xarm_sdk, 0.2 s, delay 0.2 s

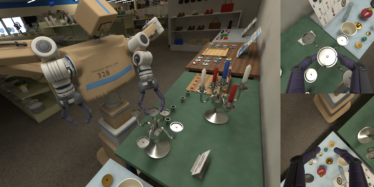R 288 -326 261, 0 0 -100, 62 78 1, 36, tips 0 -27 146, 0 26 146. L 484 -76 247, 41 -28 -87, -58 -82 -1, 47, tips 0 32 146, 0 -31 146. Base. Camera 803 -426 637, -63 57 -53, 72 69 -12
right.set_servo_cartesian([288.0, -326.5, 261.2, 179.7, 0.0, 141.4])
right.set_gripper_position(244)
right.move_thumb(0.0, -26.9, 145.7)
right.move_index(0.0, 26.0, 146.2)
left.set_servo_cartesian([484.2, -76.4, 247.2, -179.5, -29.9, -35.6])
left.set_gripper_position(317)
left.move_thumb(0.0, 32.2, 145.5)
left.move_index(0.0, -31.3, 146.2)
base.move(0.0, 0.0, 0.0)

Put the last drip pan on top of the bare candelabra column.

right.set_servo_cartesian([288.1, -326.3, 261.2, 179.8, 0.1, 141.4])
right.move_index(0.0, 26.5, 146.1)
left.set_servo_cartesian([484.8, -75.8, 242.9, -179.5, -30.0, -35.6])
left.set_gripper_position(216)
left.move_thumb(0.0, 23.7, 143.7)
left.move_index(0.0, -18.0, 143.2)
base.move(0.0, 0.1, 0.0)
